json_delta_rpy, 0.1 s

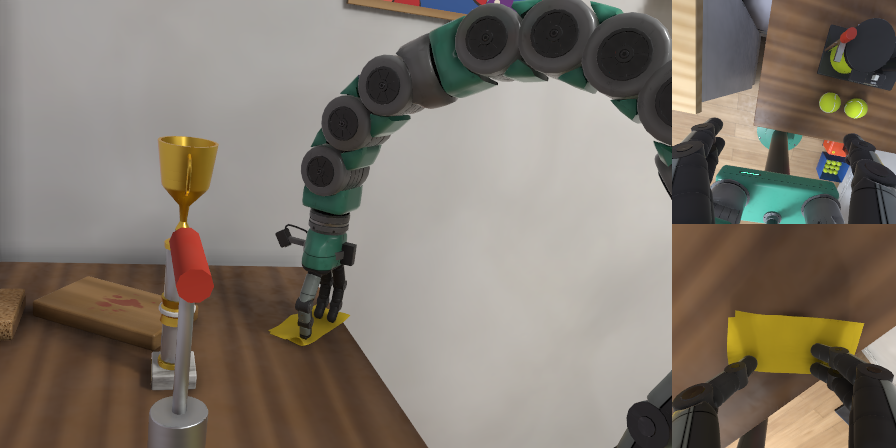R 444 -692 18, -1 0 -100, -64 -77 1, 58, tips 0 -38 146, 12 37 147, -12 36 146. L 530 58 289, 0 0 -100, 14 -99 0, 126, tips 0 75 145, 12 -74 147, -12 -74 147. Camera 742 143 426, -33 -90 -27, -94 31 13

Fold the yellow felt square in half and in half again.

{"right": {"position": {"x": -0.9, "y": 0.3, "z": -0.1}, "rotation": {"roll": 0.1, "pitch": 0.4, "yaw": -5.9}}}
